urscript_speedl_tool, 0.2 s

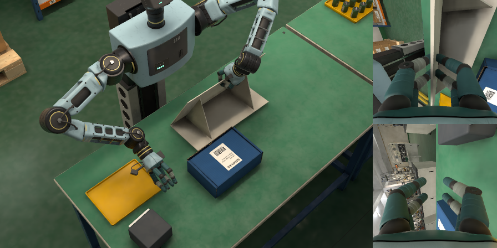R -85 1564 908, 60 40 -69, -27 92 30, 30, tips 19 -23 131, 19 23 131, -19 23 131, -19 -23 131. L 140 1461 1335, -34 86 38, 56 51 -65, 0, tips 18 7 130, 19 -5 130, -19 -6 131, -19 6 131. Base. Camera 2500, -1 80 61, 100 1 0

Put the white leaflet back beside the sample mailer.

speedl(in_tool([0.000, 0.000, 0.000, 0.00, 0.00, 0.00]), a=5) # right
rq_move(186) # right
set_thumb([0.000, 0.000, 0.000]) # right
set_index([0.000, 0.000, 0.000]) # right
set_middle([0.000, 0.000, 0.000]) # right
set_ring([0.000, 0.000, 0.000]) # right
speedl(in_tool([-0.003, 0.028, -0.002, 0.00, 0.00, 0.00]), a=5) # left
rq_move(255) # left
set_thumb([0.000, 0.000, 0.000]) # left
set_index([0.000, 0.000, 0.000]) # left
set_middle([0.000, 0.000, 0.000]) # left
set_ring([0.000, 0.000, 0.000]) # left
set_base([0.000, 0.000, 0.00])
